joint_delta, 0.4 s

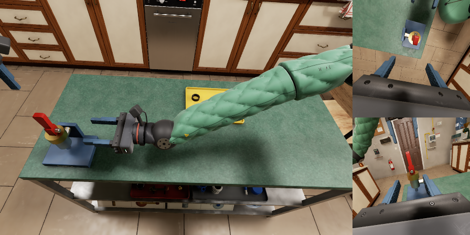R joints 109 6 -116 112 -55 -32 -22, 586 384 160, 8 100 0, 100 -8 0, 59. L joints 113 80 -86 110 104 -112 119, 603 551 280, 0 -1 -100, -100 8 0, 80. Torso joints 451. Camera 301 181 619, 58 -7 -81, -5 -100 5

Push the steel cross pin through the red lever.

R509542493538481501508500 L500514498448470487428500
